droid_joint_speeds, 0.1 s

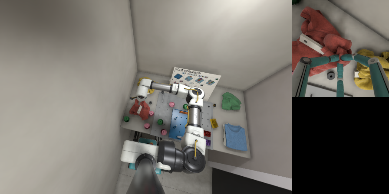R joints 79 13 -95 96 -112 76 -89, 450 130 881, 17 12 -98, 98 -10 16, 6, tips 0 -8 200, 8 5 199, -10 5 200. Torso joints 415. Base. Camera 45 6 1917, 40 7 -92, 16 -99 0

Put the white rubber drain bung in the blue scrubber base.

[-0.06, -0.03, -0.06, 0.05, -0.09, -0.02, 0.11, 0.98, 0.000, 0.000, 0.000, 0.000, 0.000, 0.000, 0.000, 0.000, 0.000, 0.000, 0.000, 0.000, 0.00]
